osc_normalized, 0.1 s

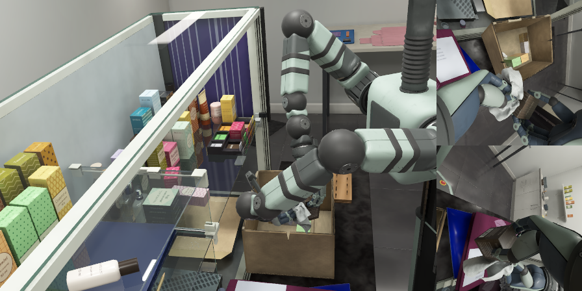R 341 -6 362, 33 6 -94, -38 92 -7, 45, tips 18 11 105, 17 70 106, 3 67 106, -11 66 102. L 385 -2 355, -95 -31 -7, -18 34 92, 0, tips 9 -38 103, 18 -41 105, 3 -44 108, -10 -38 102. Base. Camera 702 966 1093, -11 -88 -46, -98 19 -11

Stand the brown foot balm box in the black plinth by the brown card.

[0.000, 0.000, 0.000, 0.000, 0.000, 0.000, 0.25, 0.000, 0.000, 0.000, 0.000, 0.000, 0.000, 0.000, 0.000, 0.000, 0.000, 0.000, 0.000, 0.046, 0.013, 0.019, 0.000, 0.000, 0.000, 1.00, 0.000, 0.000, 0.000, 0.000, 0.000, 0.000, 0.000, 0.000, 0.000, 0.000, 0.000, 0.000, 0.000, 0.000, 0.000]
